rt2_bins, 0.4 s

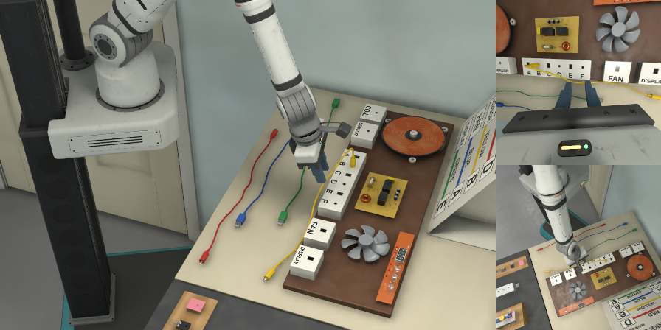R 484 -259 141, 27 7 -96, -34 -93 -16, 25. Base. Camera 227 -1627 1399, 5 75 -66, 99 -10 -4

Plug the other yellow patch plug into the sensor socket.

0 105 99 121 109 123 41 198 128 128 128
